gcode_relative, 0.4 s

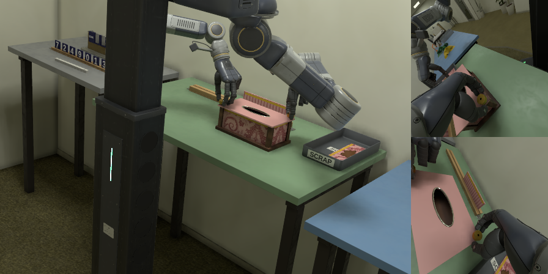R 509 -107 110, -1 -1 -100, 80 60 -1, 28, tips 15 26 124, 24 69 125, 6 70 125, -10 42 57, -22 41 51. L 405 113 111, 0 0 -100, 26 97 0, 30, tips 15 -24 124, 24 -69 125, 6 -70 125, -10 -41 58, -22 -40 52. Base. Camera -1059 -1070 764, 70 60 -39, 68 -73 10

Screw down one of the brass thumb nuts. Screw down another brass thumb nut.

T1 G91 G1 X0.9 Y-0.1 Z0.6 A0.5 B-0.3 C38.0 S31.3
T1 M100 (thumb) -0.2 -1.1 0.1
T1 M100 (index) 0.0 0.8 1.0
T1 M100 (ring) 0.1 -1.0 6.1
T1 M100 (little) -0.2 -0.1 5.1
T2 G91 G1 X-0.5 Y-0.6 Z-0.3 A0.4 B0.5 C38.1 S31.8
T2 M100 (ring) 0.1 1.0 4.0
T2 M100 (little) 0.8 0.9 4.3
